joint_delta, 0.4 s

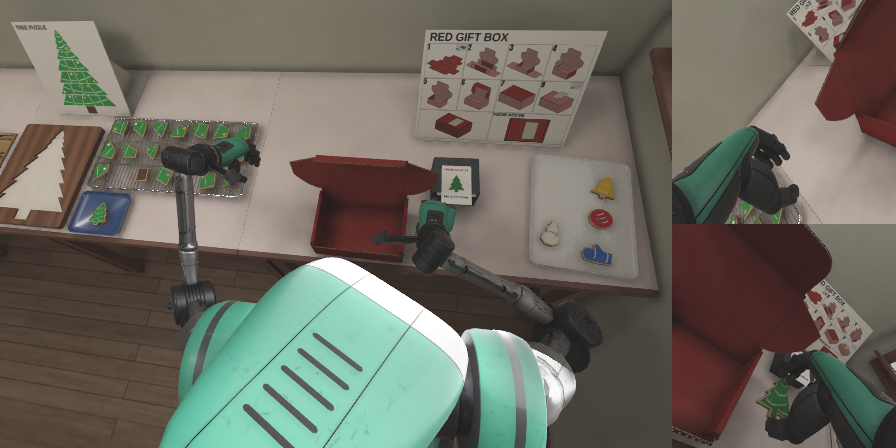R joints 38 40 -46 143 15 -108 61, 402 -118 929, 10 -5 -99, 99 -8 11, 55, tips 15 10 124, 24 82 125, 6 80 125, -10 42 56, -22 42 51. L joints 30 38 10 112 52 -98 -8, 502 337 978, 0 0 -100, -94 35 0, 36, tips 15 -22 124, 21 -72 126, 4 -72 125, -12 -73 121, -27 -75 109. Torso joints 237. Base. Camera 65 -44 1764, 36 16 -92, 13 -98 -12

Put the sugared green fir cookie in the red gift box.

R568348402408446453506485t500509500i499495499m500496499r500501500l501500500 L500500501500501500500501t500500500i500500500m500500500r500501500l500500500 B500500500
